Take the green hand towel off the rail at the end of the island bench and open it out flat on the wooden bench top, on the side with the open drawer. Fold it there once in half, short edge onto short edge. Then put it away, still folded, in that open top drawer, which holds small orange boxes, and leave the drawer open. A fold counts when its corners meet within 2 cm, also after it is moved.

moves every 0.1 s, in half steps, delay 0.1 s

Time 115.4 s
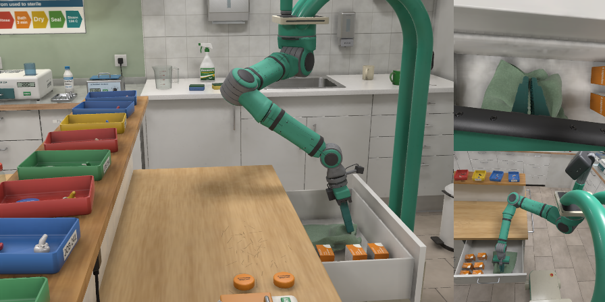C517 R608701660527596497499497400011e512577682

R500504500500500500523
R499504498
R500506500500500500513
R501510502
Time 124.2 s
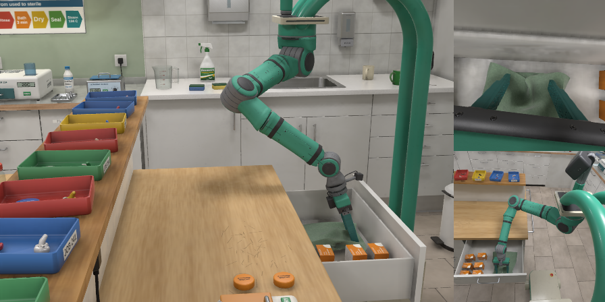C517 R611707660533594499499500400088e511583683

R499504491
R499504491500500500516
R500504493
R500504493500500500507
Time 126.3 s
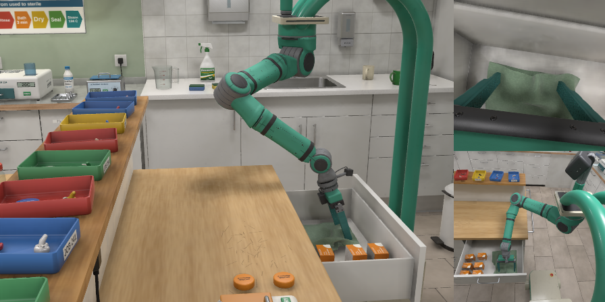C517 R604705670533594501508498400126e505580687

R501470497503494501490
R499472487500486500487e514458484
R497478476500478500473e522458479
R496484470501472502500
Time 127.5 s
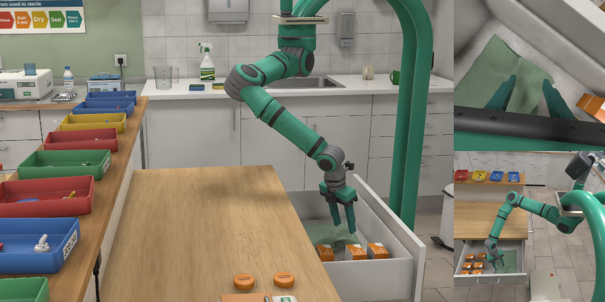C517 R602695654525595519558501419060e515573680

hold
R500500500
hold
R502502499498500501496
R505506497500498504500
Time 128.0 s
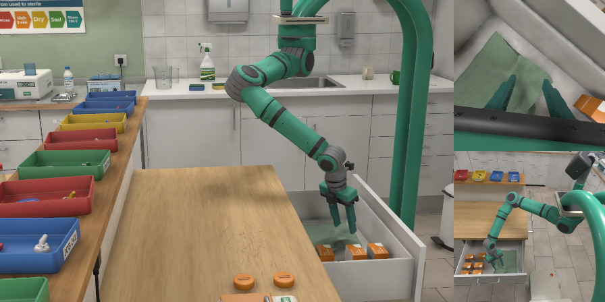C517 R602695653525595519559501420056e515573680

R507512493500494507491
R513520487500490512500
R517526485501488516497
R516530488499490514500
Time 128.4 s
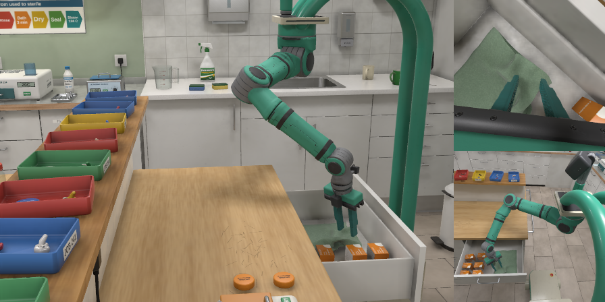C517 R605699651516597521564506424044e525575675

R508532490499494510500
R504532495
R502528499
R500520500
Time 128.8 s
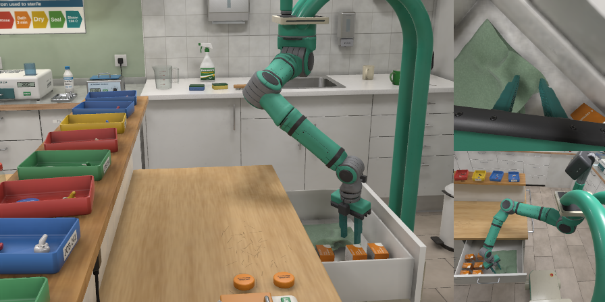C517 R606706650511597521566509425044e530579673

R502512499
hold
hold
R500502500
hold
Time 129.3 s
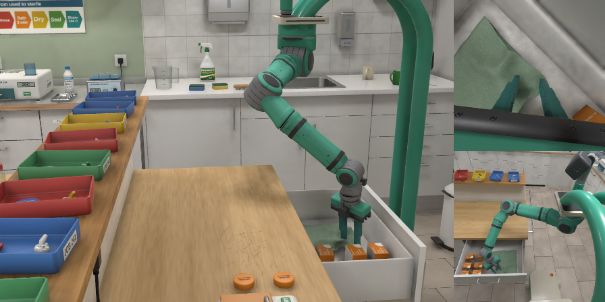C517 R606707650511597521566509425044e531580673

hold
R500504500503500501500
R500504500504500502500
R500504500
R500504500500500500490
R496504505500500500500
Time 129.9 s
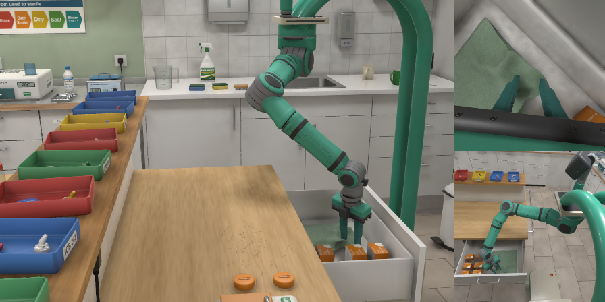C517 R606707650509597523566511425044e532580672

R493504507501500502490
R490504511503500501490
R491504512504500502490
R490504513501500502490
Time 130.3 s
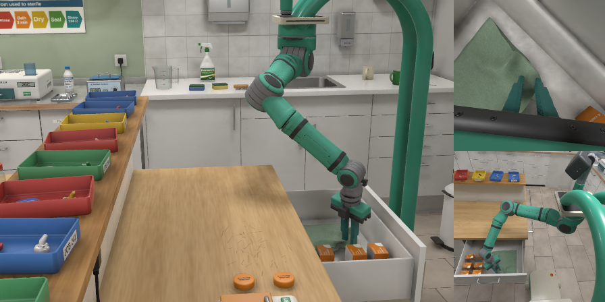C517 R605707651509597524565513425023e532580672

R491504512501500502490
R492504510500500500495
hold
hold
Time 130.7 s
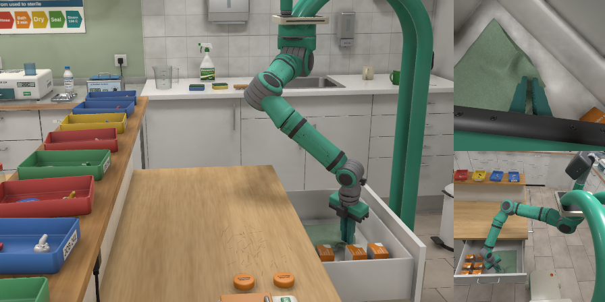C517 R604707653508597524566513426011e531579673

hold
hold
R499506503499500498500
R499504503498500497494
R499504503498500497494
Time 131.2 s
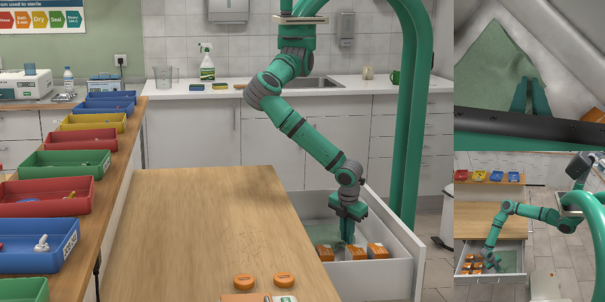C517 R604707653509597523566512426001e530579673

hold
R499506503499500498500
hold
hold
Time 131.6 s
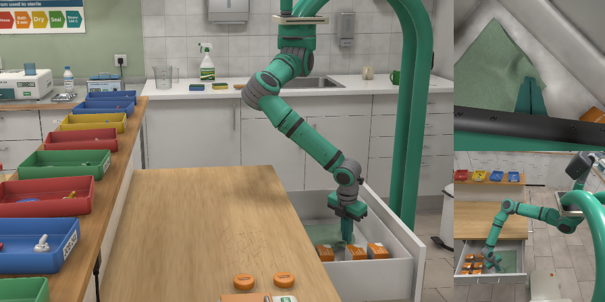C517 R604707653510597522566510425001e529579673

R498494501498500497506
R498488504495500496529
R492482510494500494500
R485480518493500493530
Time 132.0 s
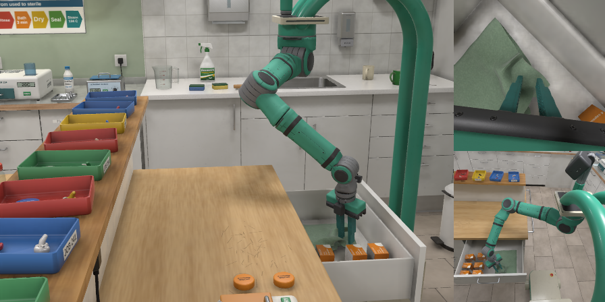C517 R603705654512597519566507425030e526577675

R479484523493502493500
R480494524494500494507
R485506518
R490516511499500498500
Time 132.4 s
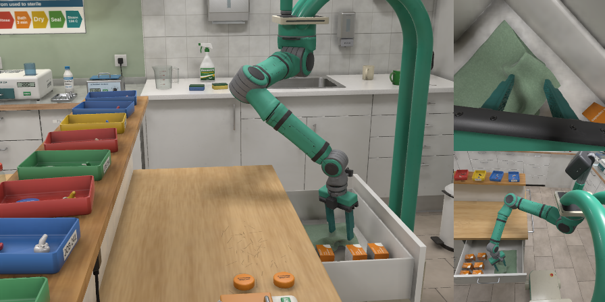C517 R599704658516598515566501425066e518574678

R496518505
R498516501
R500512500
R500508500
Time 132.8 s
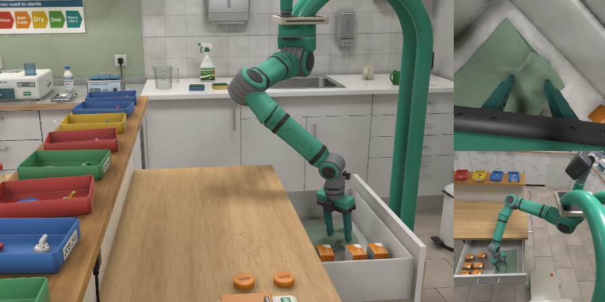C517 R598707659517597515566500425066e518576678

hold
R500504500
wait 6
R500506500501500502500
hold
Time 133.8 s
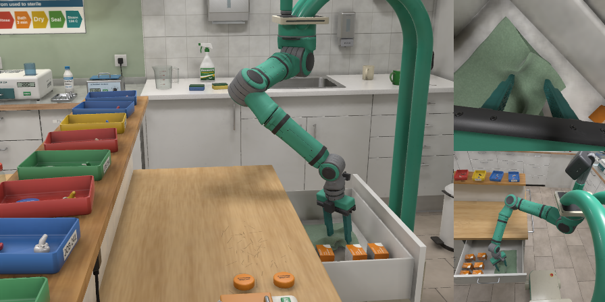C517 R599707658516597515566501425066e518577678

R500506500500500500490
R500506500500500500490
R498506501500500500493
hold
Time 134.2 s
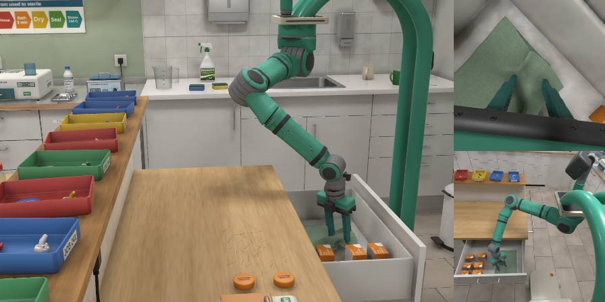C517 R599707658516597515566500425052e518577678

hold
hold
R499506503501500502490
R499506503501500502490
R499506503502500499495
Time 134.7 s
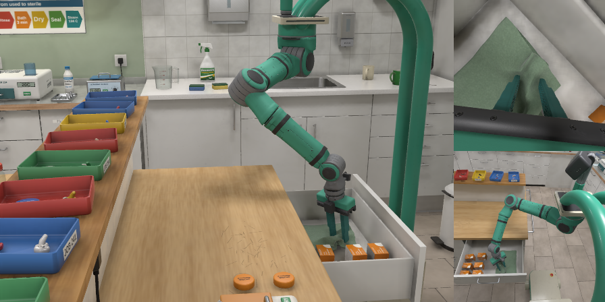C517 R599707658516598515566501425043e519576678

R499506503502500499500
R499506503500500500490
R499506503500500500490
R498506501500500500493
